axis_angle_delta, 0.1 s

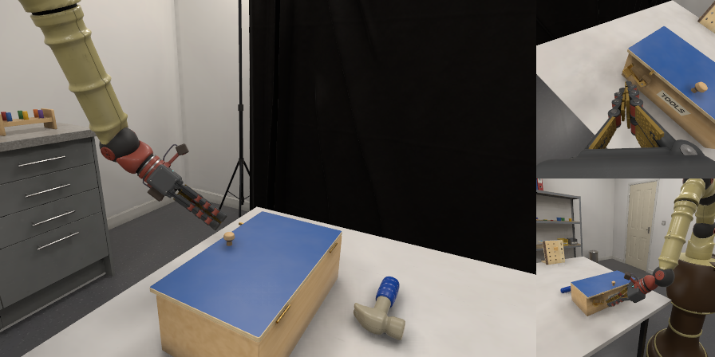R 564 387 866, 73 -22 -64, -5 -96 27, 0. Camera 490 -339 1205, 26 92 -31, 96 -26 2

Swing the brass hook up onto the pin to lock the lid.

position: 1.1 1.1 -1.1; rotation: 0.79 -0.26 -0.56 9.0; gripper: 0.1
